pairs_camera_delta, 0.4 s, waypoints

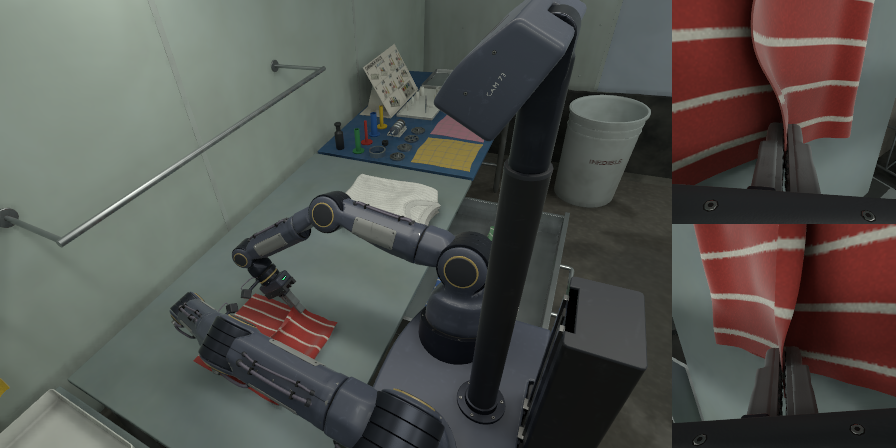R -109 249 1205, 64 75 17, -58 34 74, 3. L -222 379 1058, 64 74 17, 58 -33 -74, 2. Base. Camera 1772, -11 -78 -61

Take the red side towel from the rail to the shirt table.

R: position x=+0 y=-2 z=-1 rotation rx=+0.5 ry=-0.6 rz=+0.6 grip=+27 | L: position x=+0 y=-1 z=-1 rotation rx=+0.2 ry=-0.5 rz=+0.6 grip=+28 | base forward=+0 left=+0 turn_left=+0.0
